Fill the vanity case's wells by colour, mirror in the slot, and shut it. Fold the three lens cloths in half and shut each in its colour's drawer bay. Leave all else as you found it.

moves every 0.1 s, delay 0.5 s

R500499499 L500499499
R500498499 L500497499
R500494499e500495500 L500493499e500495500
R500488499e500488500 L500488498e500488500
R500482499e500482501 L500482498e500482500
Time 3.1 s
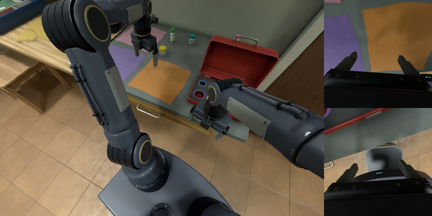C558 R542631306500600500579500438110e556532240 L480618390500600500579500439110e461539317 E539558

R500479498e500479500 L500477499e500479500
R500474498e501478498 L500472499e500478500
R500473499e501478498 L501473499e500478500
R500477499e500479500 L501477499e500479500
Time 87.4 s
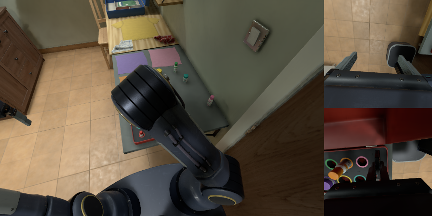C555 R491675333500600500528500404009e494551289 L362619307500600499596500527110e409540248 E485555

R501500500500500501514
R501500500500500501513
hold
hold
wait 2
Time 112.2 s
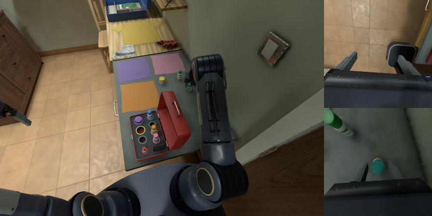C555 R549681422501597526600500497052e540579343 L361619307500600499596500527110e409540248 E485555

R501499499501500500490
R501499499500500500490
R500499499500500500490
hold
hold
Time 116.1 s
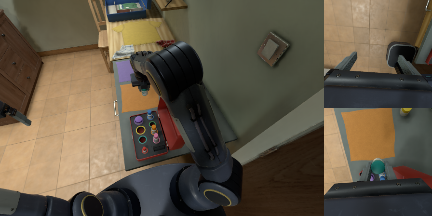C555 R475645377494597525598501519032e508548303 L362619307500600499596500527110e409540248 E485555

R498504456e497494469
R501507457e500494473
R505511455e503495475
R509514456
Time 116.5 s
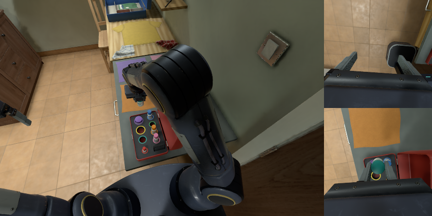C555 R471645356494597525598501519032e508541288 L362619307500600499596500527110e409540248 E485555

R511517458
R509522466
R505527474
R503530485
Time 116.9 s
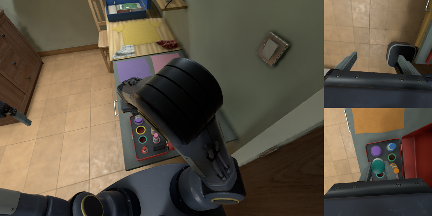C555 R471647341494597525598501519032e507539278 L362619307500600499596500527110e409540248 E485555

R502530494
R502526498
R501519499
R501510499500500500500
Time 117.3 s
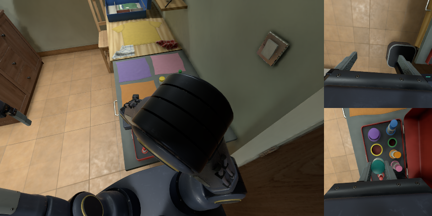C555 R474655325494597525598501519032e508538270 L361619307500600499596500527110e409540249 E485555

hold
hold
hold
R501500499
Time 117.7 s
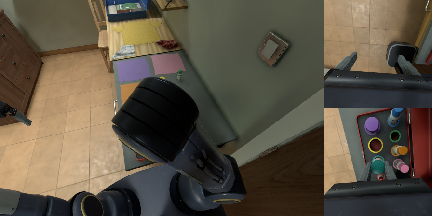C555 R474667323494597525598501519032e500543273 L362619307500600499596500527110e409540248 E485555

R501503499
R501505498
R501506498
R501506498
R501506499
R501505499
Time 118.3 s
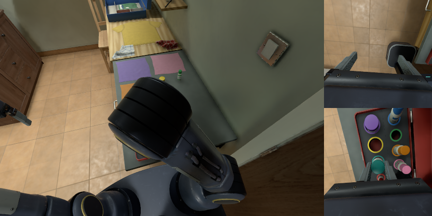C555 R474669323494597525598501519032e498544275 L362619307500600499596500527110e409540248 E485555

R501505499
R501505499
R501505500
R501505500
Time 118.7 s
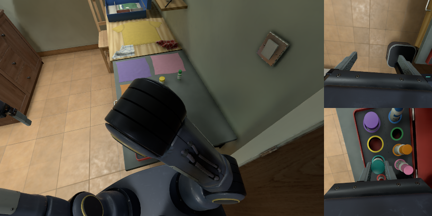C555 R474671322494597525598501519032e497546276 L362619307500600499596500527110e409540248 E485555

R502506499
R502506498
R502506499
R501506499
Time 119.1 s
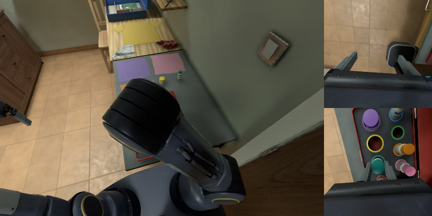C555 R474674322494597525598501519032e495547277 L362619307500600499596500527110e409540248 E485555

R501505498
R501505498
R502505499
R502506499
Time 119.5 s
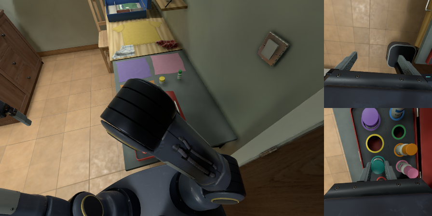C555 R474677322494597525598501519032e493549279 L362619307500600499596500527110e409540248 E485555

R501499499500500500500
hold
hold
hold
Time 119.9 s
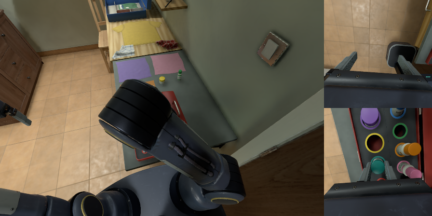C555 R474679322494597525598501519032e492550280 L362619307500600499596500527110e409540248 E485555

hold
hold
R502500499499500500515
R502500499499500500510
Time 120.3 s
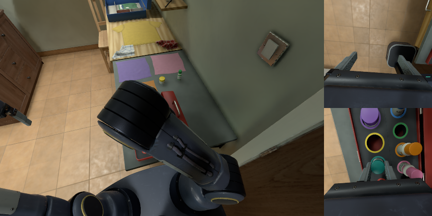C555 R474679322494597526598501519032e491550280 L362619307500600499596500527110e409540248 E485555

hold
hold
hold
hold
hold
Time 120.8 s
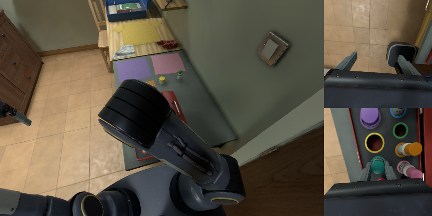C555 R474679322494597525598501519032e492550280 L362619307500600499596500527110e409540248 E485555

hold
R501489500
R500477500
R500465500501500500500
R500459502
R499460508501500500500
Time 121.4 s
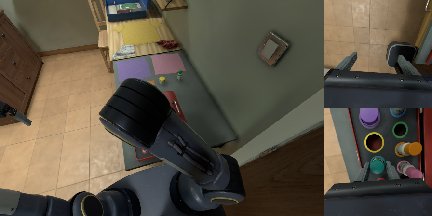C555 R475679322494597525598501519042e492550281 L362619307500600499596500527110e409540248 E485555

R498466517502500500500
R496475527502499500500
R494483535502498500500
R493487543503498501500
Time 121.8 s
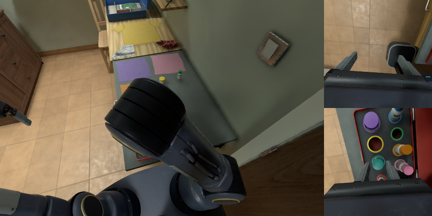C555 R474669322494597525598501519042e497545276 L362619307500600499596500527110e409540248 E485555

R493489545503499501516
R492489547503499500500
R492489546503498500500
R493490546503498501500
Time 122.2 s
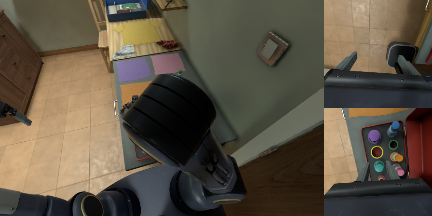C555 R473656331494596527598501520042e504540272 L362619307500600499596500527110e409540249 E485555

R496492545503499501500
R499494546503499501500
R503495544
R508497544502499501500
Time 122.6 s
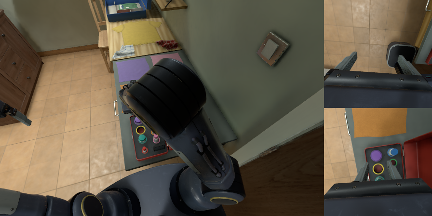C555 R468651352493595531597500523058e503543284 L362619307500600499596500527110e409540248 E485555

R512499543503499501500
R514500544503499501500
R515500544503499501500
R514501544
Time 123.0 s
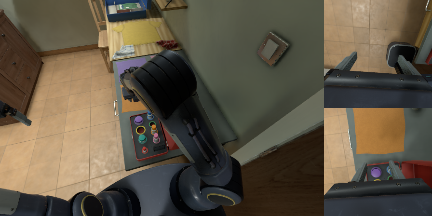C555 R467649371492594533597500524058e503547296 L362619307500600499596500527110e409540248 E485555

R513501545502499501500
R512502546502499501500
R513501546503499501500
R514503543503499501500
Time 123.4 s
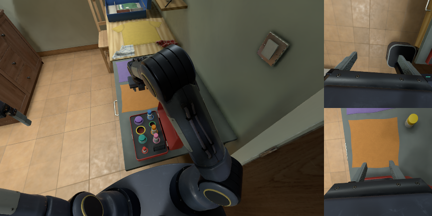C555 R471649387490593536597500526058e505551305 L362619307500600499596500527110e409540248 E485555

R516504541
R521507539502500501500e509527526
R524509534
R530514532
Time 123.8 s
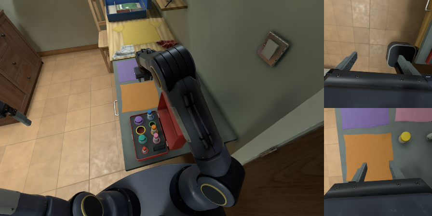C555 R476650408489592538596500527058e509561320 L362619307500600499596500527110e409540248 E485555

R531517529
R533521526
R531522523
R521525515
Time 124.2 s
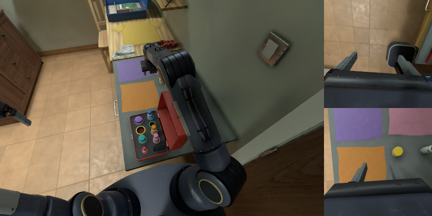C555 R484653424488591540596500528058e513571331 L362619307500600499596500527110e409540248 E485555

R512527508
R505524502
R503517499
R501509498
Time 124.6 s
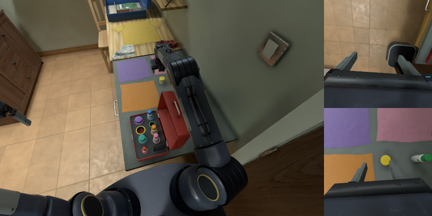C555 R495660435488591540596500528058e518579338 L361619307500600499596500527110e409540248 E485555

hold
hold
hold
hold
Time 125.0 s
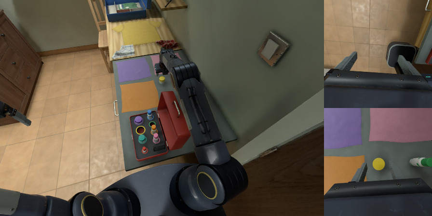C555 R499671438488591540596500528058e522588343 L362619307500600499596500527110e409540248 E485555

hold
R500499499
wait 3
R501503499
R501507500
R501512500
R501515500
R501516500500499500500
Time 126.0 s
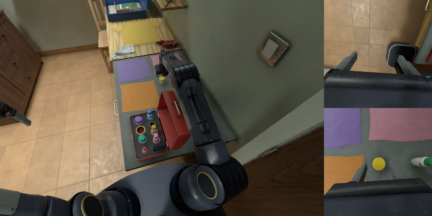C555 R499672438488591541596500528058e521589343 L362619307500600499596500527110e409540248 E485555

R501515500
R502511500
R501507500
hold
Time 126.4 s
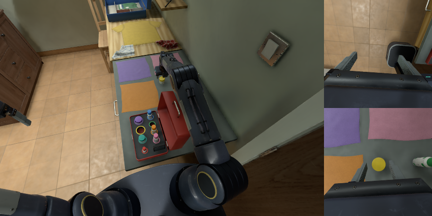C555 R499677438488591541596500528058e521592344 L362619307500600499596500527110e409540248 E485555

hold
hold
R501499499500500500460
R501499499500500500460
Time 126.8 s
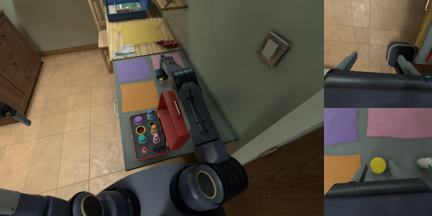C555 R499682439488591540596500528058e522596345 L362619307500600499596500527110e409540248 E485555

R501499499500500500460
hold
R501499499500500500460
R501499499500500500490
R501499499500500500490
R501499499500500500490
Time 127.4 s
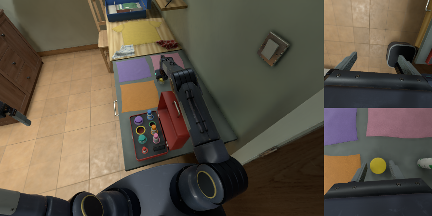C555 R499682439488591540596500528058e522596345 L362619307500600499596500527110e409540248 E485555

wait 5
R500490497
R500478495
R499465492501501500500
R497461488
R491464484
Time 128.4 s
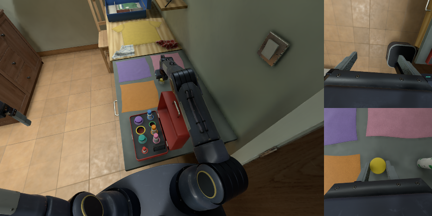C555 R499682439488591540596500528040e522596345 L362619307500600499596500527110e409540248 E485555

R486470480
R479477474
R474483470
R470485466
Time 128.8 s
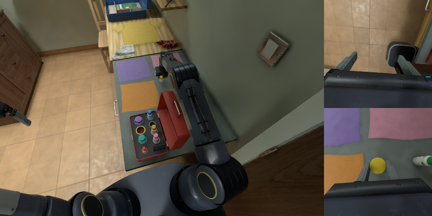C555 R498671436488590541596500528040e521585342 L362619307500600499596500527110e409540248 E485555

R471485465e479477475
R472484465e480479474
R473486467e482482475
R472487467e483484475
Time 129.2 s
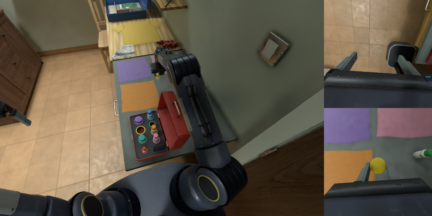C555 R492661428488590541596500528040e518576336 L361619307500600499596500527110e409540248 E485555

R472488466e483486475
R476490464e485486473
R480491461e487484472
R486492459e491483471
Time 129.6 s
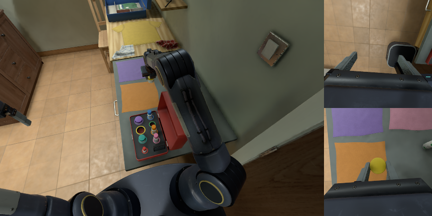C555 R480656414488590541596500528040e510566326 L362619307500600499596500527110e409540248 E485555

R491495458e494483471
R495497456e496484470
R497498454e497484468
R499499454e497486468
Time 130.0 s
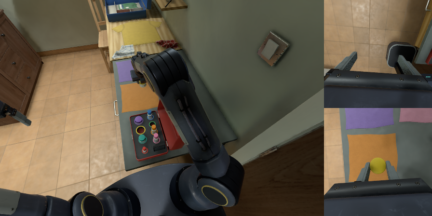C555 R469651400488590541596500528040e504559315 L362619307500600499596500527110e409540248 E485555

R499500455e497488469
R499501454e498488468
R500503454e498490468
R503506455e498492469
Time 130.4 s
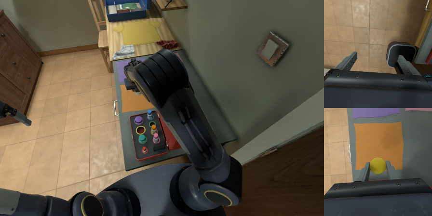C555 R465650382488590541596500528040e501552303 L362619307500600499596500527110e409540248 E485555

R506509456e498494471
R509513457e498496474
R511517459e497499477
R510522464e492503483
